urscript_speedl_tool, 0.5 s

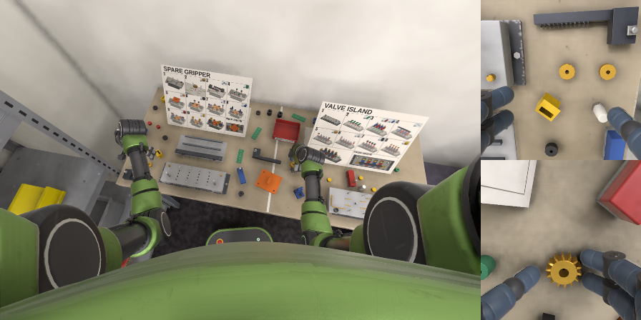R 257 948 388, 0 100 -1, 15 -1 -99, 36, tips 0 -27 145, 12 26 147, -12 26 147. L -433 839 394, 0 100 0, -96 0 27, 83, tips 0 51 146, 12 -49 147, -12 -50 147. Base. Head -4 67. Camera 965, 0 92 39, 100 0 0

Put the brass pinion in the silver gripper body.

speedl(in_tool([0.001, 0.000, 0.000, 0.00, 0.00, 0.00]), a=5) # right
rq_move(236) # right
set_thumb([0.000, 0.008, 0.000]) # right
set_index([0.000, -0.015, 0.000]) # right
set_middle([0.000, -0.011, 0.000]) # right
speedl(in_tool([0.000, 0.000, 0.000, 0.00, 0.00, 0.00]), a=5) # left
rq_move(85) # left
set_thumb([0.000, 0.000, 0.000]) # left
set_index([0.000, 0.000, 0.000]) # left
set_middle([0.000, 0.000, 0.000]) # left
set_base([0.000, 0.000, 0.000])
set_head([0.00, 0.00])
